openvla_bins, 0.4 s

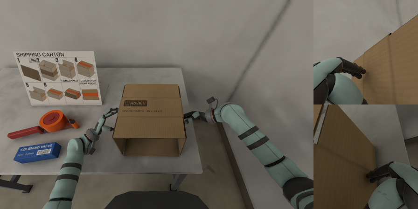R 119 73 621, -92 38 8, 3 -14 99, 81, tips 12 -10 103, 17 90 104, 3 90 105. L -174 75 625, 91 -8 41, 4 99 10, 81, tips 13 11 103, 18 -89 104, 4 -89 106. Base. Head 0 45. Camera 620, 0 -64 -77

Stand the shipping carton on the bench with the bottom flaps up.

128 128 128 127 126 129 255 128 128 128 128 128 128 128 128 128 128 128 128 132 128 127 255 128 128 128 128 128 128 128 128 128 128 128 128 128 128
